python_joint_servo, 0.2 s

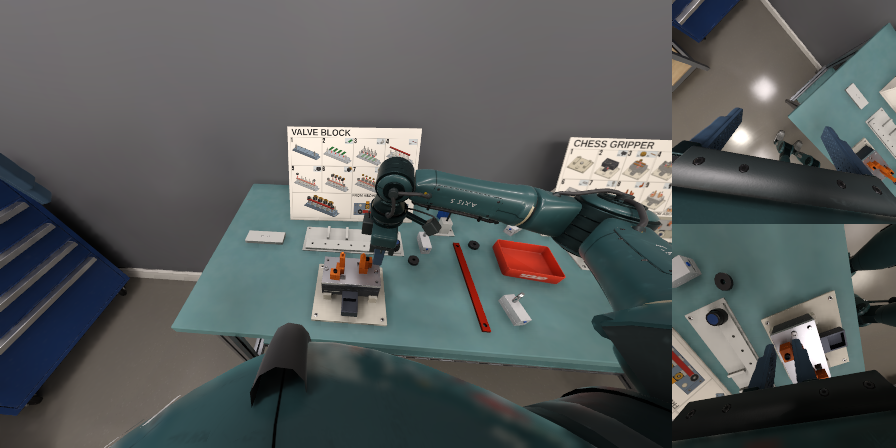R joints 68 45 -76 113 -104 95 -1, 409 -168 973, 0 0 -100, -92 39 0, 23. L joints -3 118 16 111 -69 81 -133, 404 401 1209, 24 8 -97, 34 -94 0, 110. Torso joints 467. Base. Head -10 45. Camera 110 -13 1397, 70 -12 -71, -17 -98 0
right.servo_j([1.194, 0.785, -1.321, 1.978, -1.823, 1.652, -0.019])
right.gripper.move(0.023)
left.servo_j([-0.044, 2.067, 0.287, 1.935, -1.212, 1.412, -2.328])
left.gripper.move(0.110)
torso.move(0.467)
base.move(0.000, 0.000, 0.000)
head.move(-0.176, 0.785)

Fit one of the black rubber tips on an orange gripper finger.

right.servo_j([1.170, 0.948, -1.285, 2.080, -1.795, 1.642, 0.036])
right.gripper.move(0.025)
